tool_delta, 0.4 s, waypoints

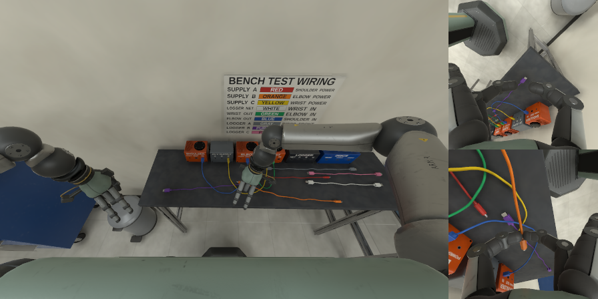R 95 638 304, -17 98 0, -32 -6 -95, 0, tips 0 -11 128, 23 103 128, 0 6 130, -23 103 128. L -394 549 228, 18 98 6, -57 5 82, 15, tips 0 17 129, 23 -102 130, 0 -16 131, -23 -102 130. Base. Head 0 51. Camera 709, 0 78 63, 100 0 0

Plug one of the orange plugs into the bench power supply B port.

R447479514509496550501t500508496i500500501m500487491r500500500 L500500500500500500501t500500500i500499499m500500500r500500500 B500500500 E500499
